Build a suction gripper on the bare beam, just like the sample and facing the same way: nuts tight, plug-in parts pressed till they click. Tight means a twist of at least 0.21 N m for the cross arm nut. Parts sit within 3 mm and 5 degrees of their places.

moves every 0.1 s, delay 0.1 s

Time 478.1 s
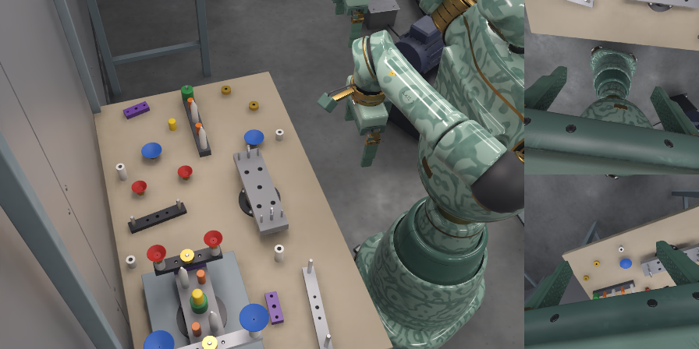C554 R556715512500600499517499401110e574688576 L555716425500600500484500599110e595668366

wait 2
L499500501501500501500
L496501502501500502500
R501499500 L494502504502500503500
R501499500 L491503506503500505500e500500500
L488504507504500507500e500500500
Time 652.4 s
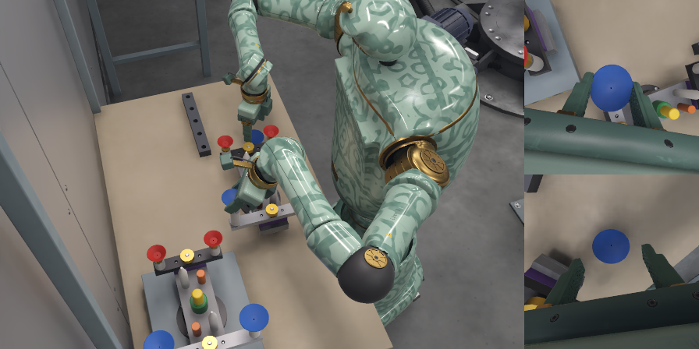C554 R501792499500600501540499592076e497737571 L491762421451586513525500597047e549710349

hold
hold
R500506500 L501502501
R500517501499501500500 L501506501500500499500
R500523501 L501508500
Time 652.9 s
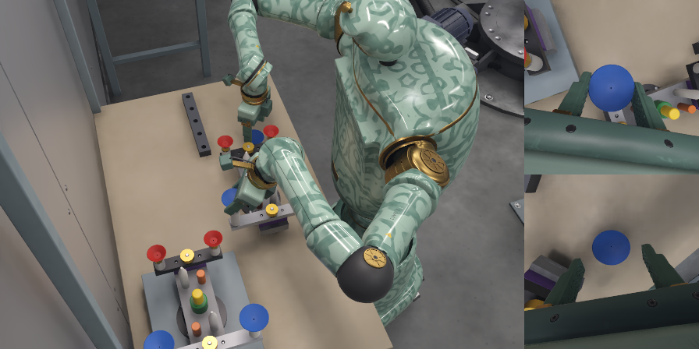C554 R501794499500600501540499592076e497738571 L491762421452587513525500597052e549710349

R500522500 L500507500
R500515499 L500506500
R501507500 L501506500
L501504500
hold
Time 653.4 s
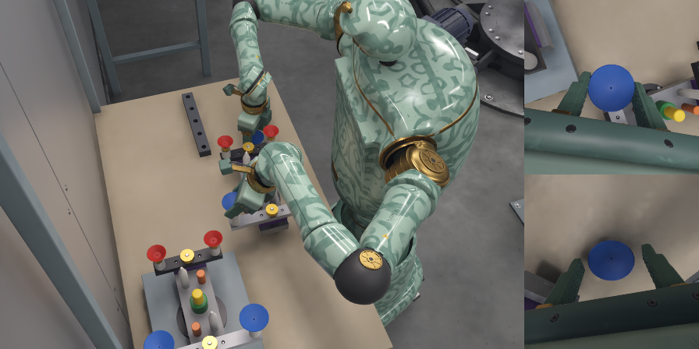C554 R501802500500600501540500591076e498743571 L491766421453587513525499597053e548711349

hold
hold
R500499500500500500465 L501503500
L501508500
L500510500
L501514500
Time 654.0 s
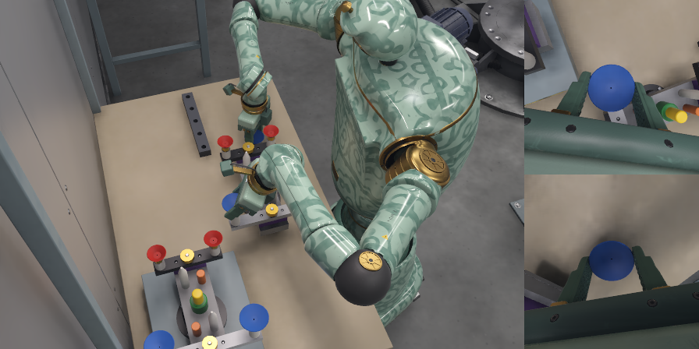C554 R501802500500600500540500591050e499743571 L491767421451586513525500597053e548712349

L500515500
L500513500
L500506500
R499500499 L500500500
L500498500
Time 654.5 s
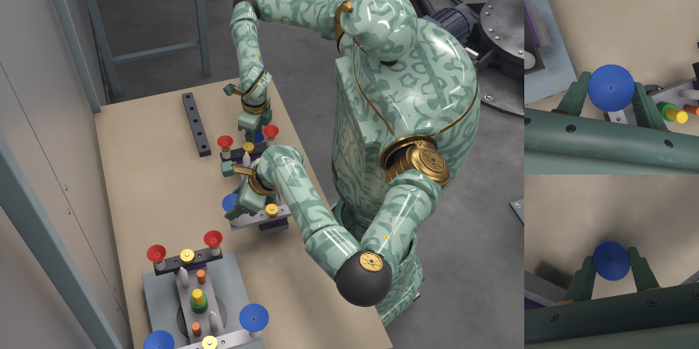C554 R501802500500600501540500591043e499743571 L491767421452587513525499597054e548713349

hold
hold
L501499500
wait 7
L501499500500500500513
hold
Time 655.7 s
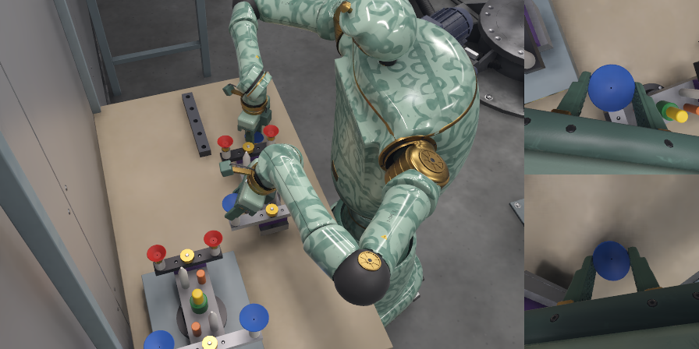C554 R501802499500600500540500591043e498743571 L491767421453587513525500597053e548712349

hold
hold
R500497500 L500497500
R500486500 L500483500
R501471501 L501469496500498499500
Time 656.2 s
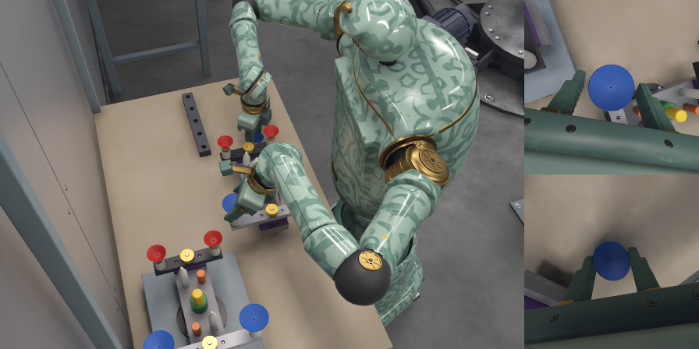C554 R501801499500600501540500591043e498743571 L491766421453587513525499597066e548712349

R501456501 L508464481500491496500
R500446501 L515467464499483492500
R500441500501499500500 L521479448499476489500
R501441498 L525491440499472486500
R505444489 L527497437501470485500
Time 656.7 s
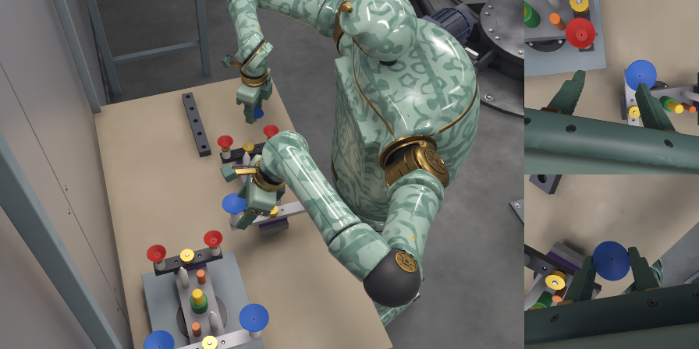C554 R501774499499600500540500592043e497730571 L498751403462593500497499600066e558706346

R511452479 L528498437502470485500
R518468463 L528496437503470486500
R524485451 L527492440505470487500
R527498446 L524489446506472488500
R527503444 L521488453505476489500
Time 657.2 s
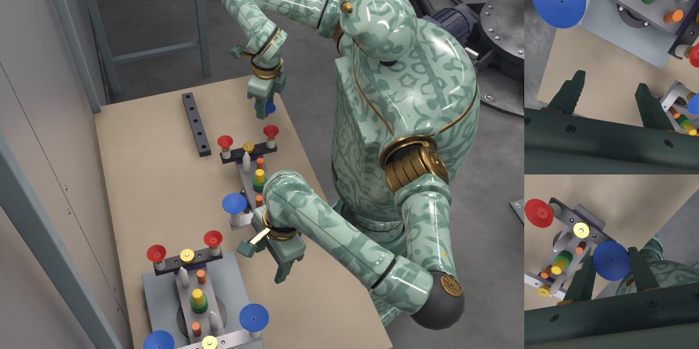C554 R509757482499600501540499592043e492717553 L512748371489599495445498584066e576713339

R527505444499501499500 L516489466504482492500
R528506445 L510493478502488495500
R528506445 L505497489500494498500
R527506445 L502499496500498499500
R526505448
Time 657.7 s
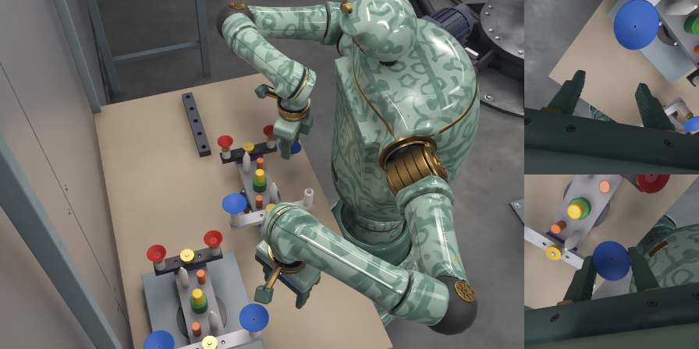C554 R524760452499600502541499591043e491717518 L518744358499600500427500569066e582716338

R524505453
R519504465
R512503477
R506501488
R502500496
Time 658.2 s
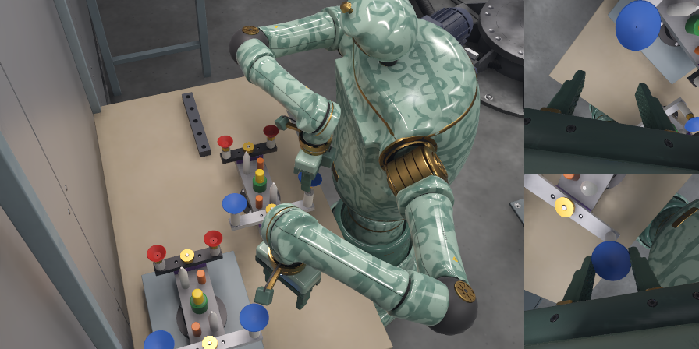C554 R533762433499600502541499591045e499717496 L518744357500600500427500568066e582716338

hold
hold
hold
hold
R500503500
R501507501
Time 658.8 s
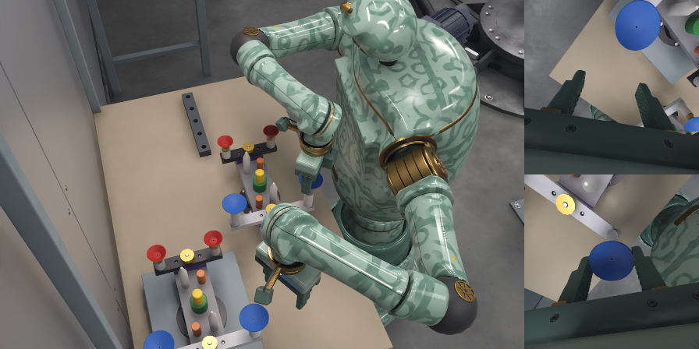C554 R533762433499600501541500591052e500717495 L518744357500600500427500568066e582716338

R501508501499500499500
R500507500
R500506500500500500500
R501505501
R501503501
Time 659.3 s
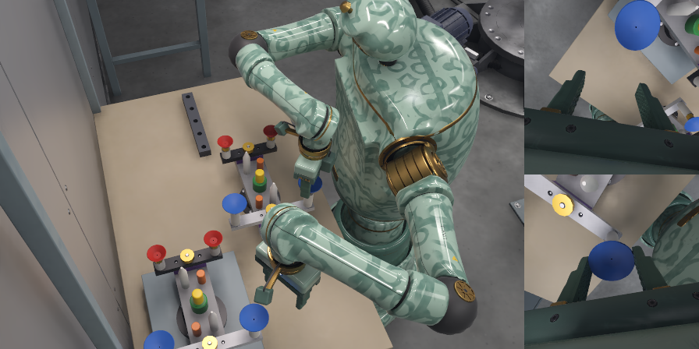C554 R533766433500600500541500591053e499720496 L518744358500600500427500568066e582716338

R501502500
hold
hold
R501503500
R501506500
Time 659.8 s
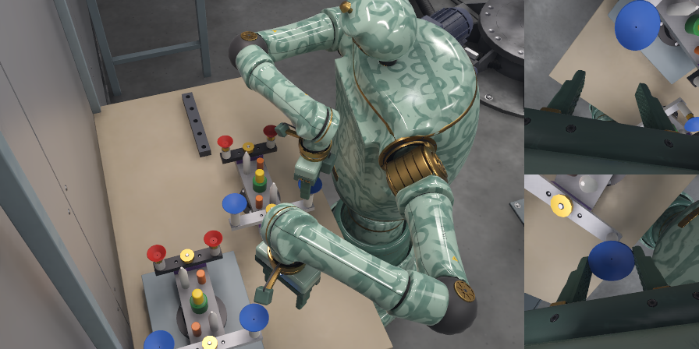C554 R533767433499600500541500591053e499720496 L518744358500600500427500568066e582716338

R501509500e499510499
R501512500
R501512500
R501511500
R501505500
R501499500
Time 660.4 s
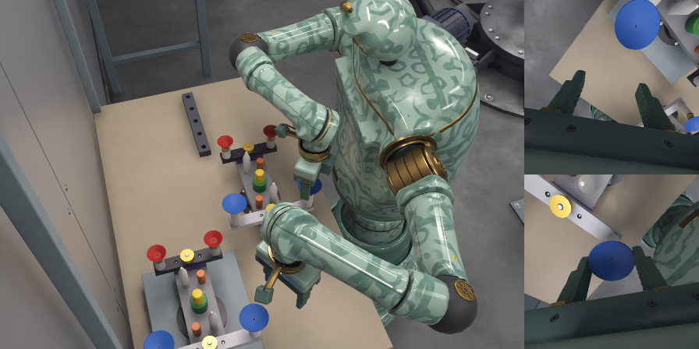C554 R533767433499600500541500591053e499722495 L518744358500600500427500568066e582716338

R501498500
hold
R501497500
hold
R501500500500500500500
hold
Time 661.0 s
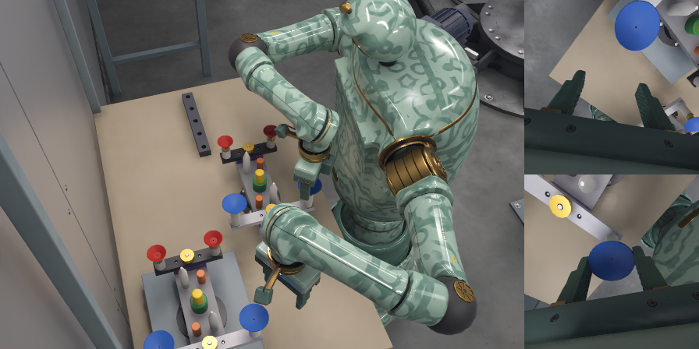C554 R533767433499600501541500591053e499721495 L518744358500600500427500568066e582716338

hold
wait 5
R501500500500500500513
hold
hold
R500490501
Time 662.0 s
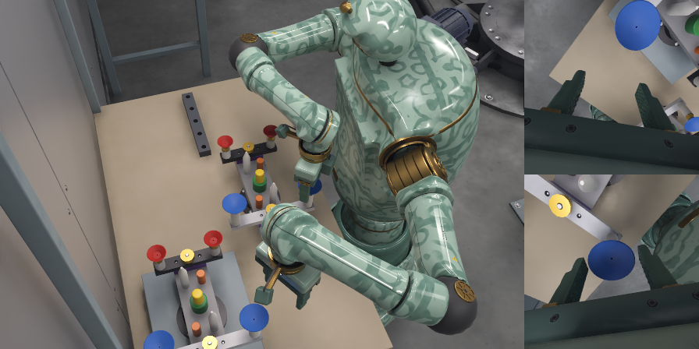C554 R533768433499600501541500591066e499721495 L518744357500600500427500568066e582716338

R499475503
R494471518
R487477539
R481486554
R480495560500500500500
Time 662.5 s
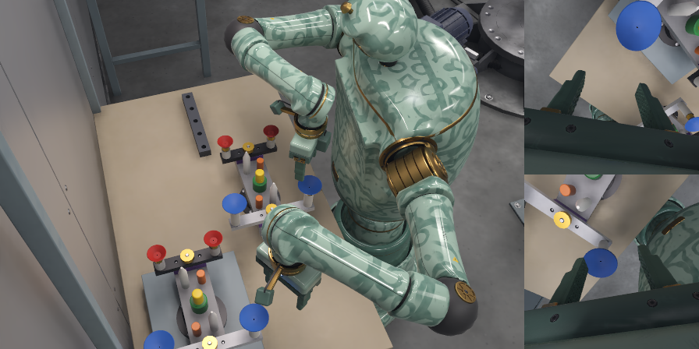C554 R529756444499600500541500591066e496715503 L518744357500600500427500568066e582716338

R480500561
R480501562
R480501562e496507568
R480501562501500500500e503507569
R480502562
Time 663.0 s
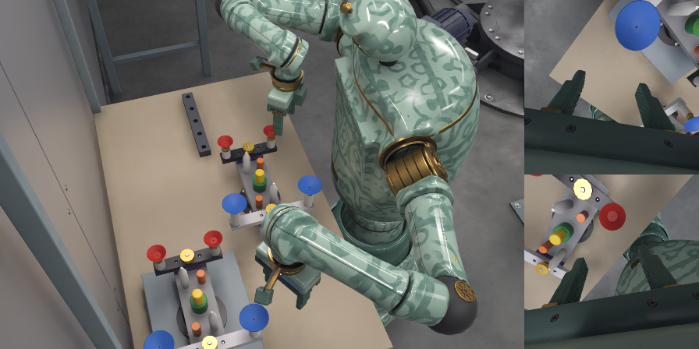C554 R519756476500600499540501591066e489717537 L518744357500600500427500568066e582716338

R480501562
R481501562
R481501562502501501500
R481501560
R482500557
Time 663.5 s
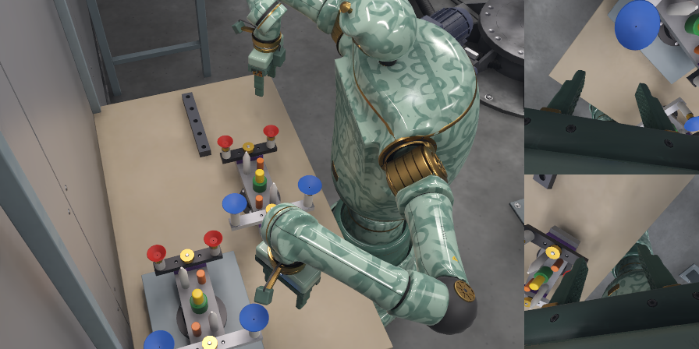C554 R508756509500600499541501591066e502719576 L518744358500600500427500568066e582716338

R485500547
R490500534
R494500520
hold
R499500502501500500500
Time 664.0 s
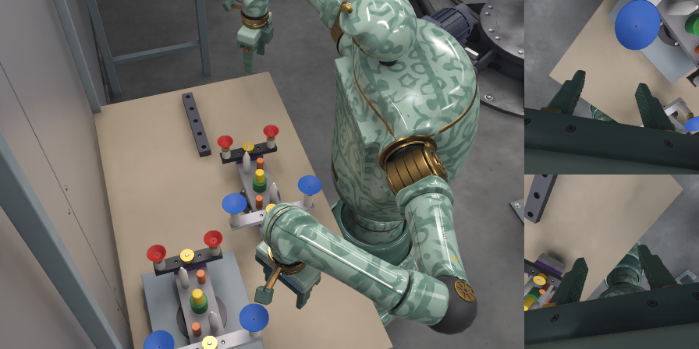C554 R502756528500600499541501591066e519721596 L518744358500600500427500568066e582716338

R500500500
hold
hold
R500500491500493500500
R499500479500486500474
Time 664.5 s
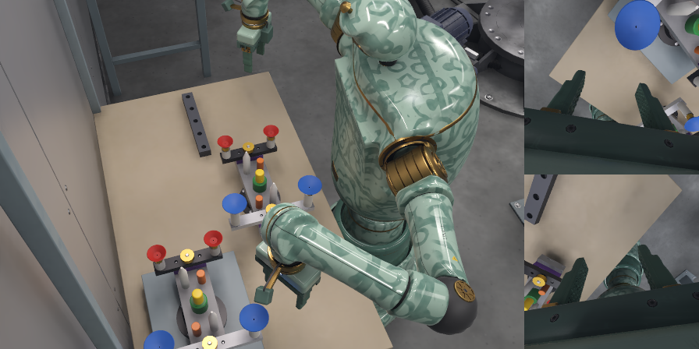C554 R502756528500600499540501592066e519721596 L518744358500600500427500568066e582716338

R497500466500477500500
R496500456500470500500
R496500449500465500500
R496500446500463500500
R497500445500462500500
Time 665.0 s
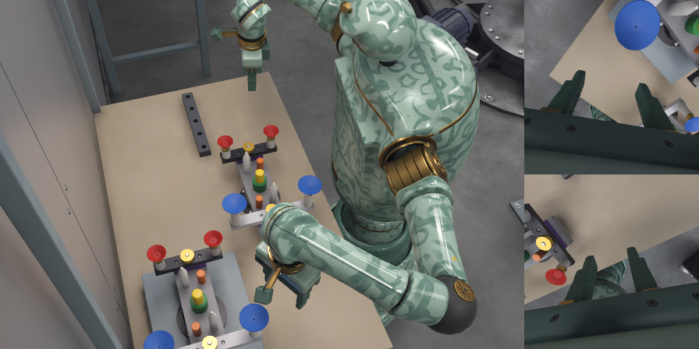C554 R500757506500600501489499599040e504717579 L518744358500600499427500568066e582716338

R497501444499462500500
R497503445499462500500
R497508449499465500500
R497521465499475500500
R499534481499487500500
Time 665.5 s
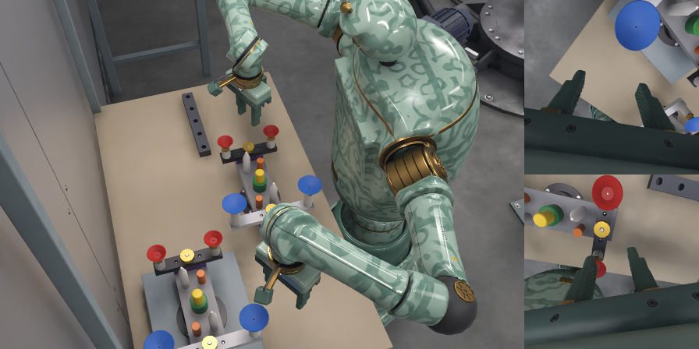C554 R498760478500600502430499571040e492713550 L518744357500600500427500568066e582716338

R500532494498495500500
R500522499
R500511500
hold
hold
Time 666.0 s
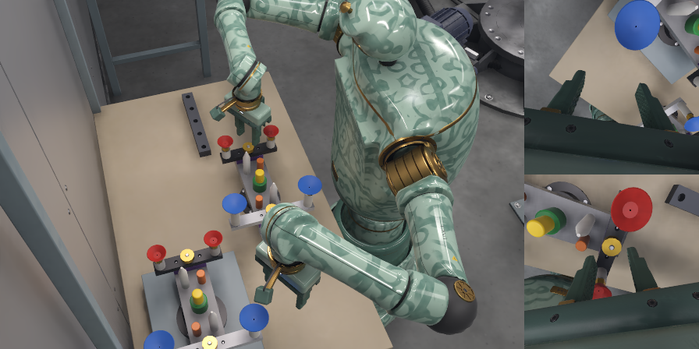C554 R497772475500600500425500566040e490720546 L518744358500600500427500568066e582716338

hold
R501507501
R501514500
R500518500
R500518500
R501516501
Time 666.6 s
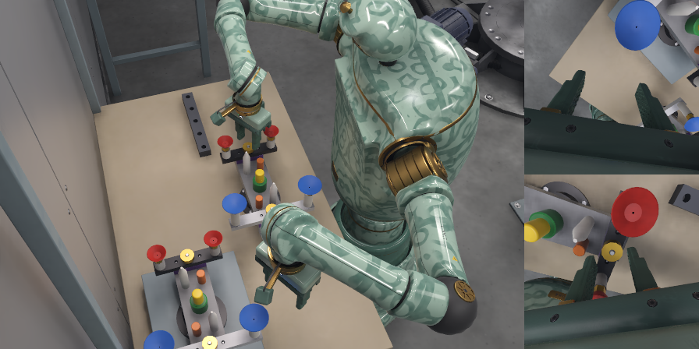C554 R497777475500600500425500566040e489724546 L518744358500600500427500568066e582716338

R501512500
R501508500
hold
hold
R500499500500500500460
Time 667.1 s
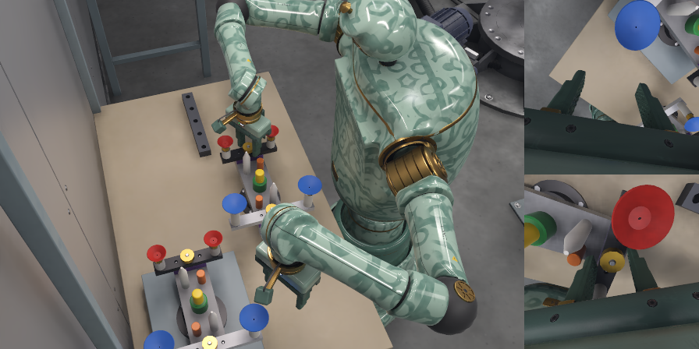C554 R497783475500600500425500566040e489727546 L518744358500600500427500568066e582716338

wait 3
R501500500
hold
hold
R501500500500503500500
R501500500500506500500
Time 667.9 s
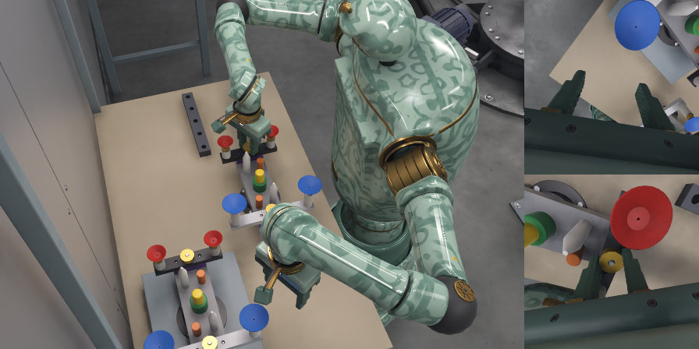C554 R497783475500600501425500566028e489727546 L518744358500600500427500568066e582716338

R501500500500508500500
R501500500500508500500
R501500500500507500500
R501500500500506500500
R501499500500499500500
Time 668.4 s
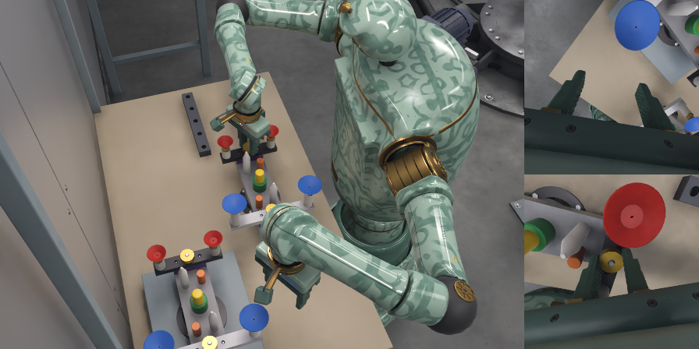C554 R497783475500600500431500572028e489728546 L518744358500600500427500568066e582716338

hold
hold
hold
hold
R500499500500504500500
R500499500500507500500
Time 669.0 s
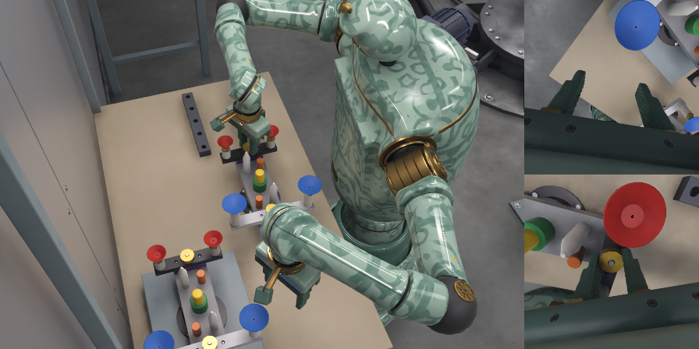C554 R497783475500600501430499571027e489727546 L518744358500600500427500568066e582716338

R500499500500509500500
R500499500500509500500
R500499500500507500500
R501499500500505500500
R501499500500505500500
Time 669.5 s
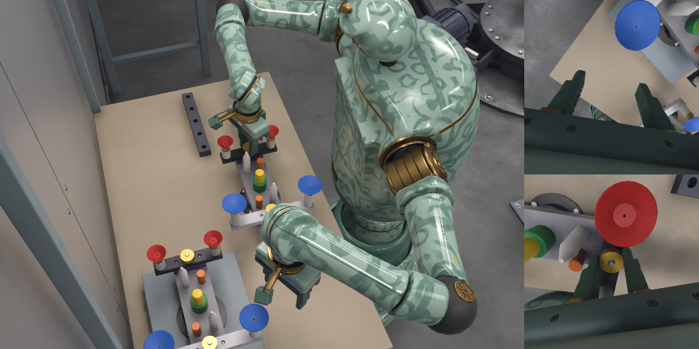C554 R497783475500600501438499578028e489728546 L518744358500600500427500568066e582716338

hold
R501499500500504500500
R501499500500505500500
R501499500500506500500
R500499500500508500500
